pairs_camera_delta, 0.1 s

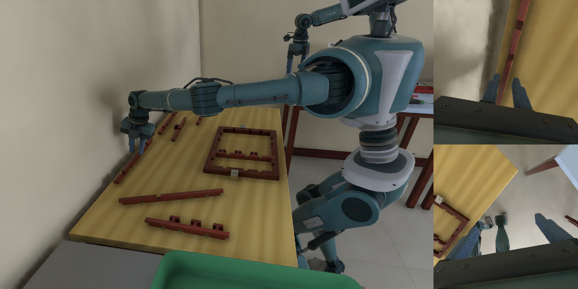R 376 -356 1211, 0 87 50, 71 -35 61, 110. L -305 21 963, -22 82 52, 96 27 -2, 26. Base. Camera 548, 0 -86 -50

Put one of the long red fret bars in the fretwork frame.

L: position x=-1 y=+5 z=+4 | base forward=+0 left=+0 turn_left=+0.0
